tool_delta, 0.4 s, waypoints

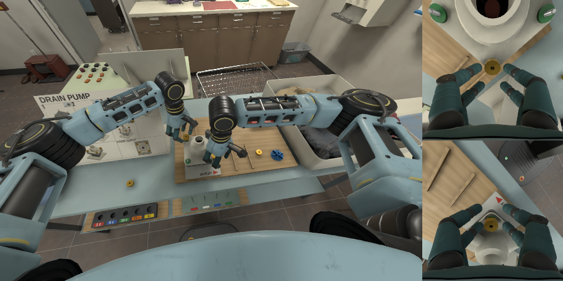R 27 462 249, 0 100 0, -60 0 -80, 33, tips 19 -25 131, 19 24 131, -19 26 131, -19 -26 131. L -119 462 360, 0 100 -1, -60 -1 -80, 34, tips 18 25 131, 19 -25 131, -19 -22 131, -19 22 130. Base. Head -9 54. Camera 582, 0 82 58, 100 0 0

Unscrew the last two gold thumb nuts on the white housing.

R494514500500500601501t500500500i500501500m500500500r500501500 L506486500500499601501t500500500i500500500m500497500r500503501 B500500500
